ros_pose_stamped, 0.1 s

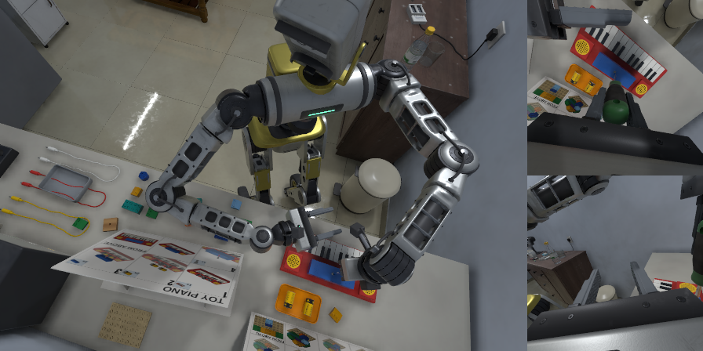R 367 -18 216, 0 100 -6, 100 0 0, 54. L 506 -21 222, 0 0 -100, 20 98 0, 33. Base. Camera 477 -294 937, -37 16 -92, 27 96 6
right_pose: {position: {x: 0.3674, y: -0.0185, z: 0.2162}, orientation: {x: -0.514, y: -0.516, z: -0.484, w: 0.486}}
right_gripper: {position: 0.0536}
left_pose: {position: {x: 0.5056, y: -0.0210, z: 0.2218}, orientation: {x: -0.100, y: -0.995, z: -0.001, w: 0.001}}
left_gripper: {position: 0.0326}
base: {forward: 0.0000, left: 0.0000, turn_left: 0.000}

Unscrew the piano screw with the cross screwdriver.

right_pose: {position: {x: 0.3672, y: -0.0184, z: 0.2160}, orientation: {x: -0.513, y: -0.516, z: -0.484, w: 0.486}}
left_pose: {position: {x: 0.5052, y: -0.0212, z: 0.2161}, orientation: {x: -0.089, y: -0.996, z: -0.001, w: 0.001}}
left_gripper: {position: 0.0226}
base: {forward: -0.0003, left: 0.0000, turn_left: 0.000}
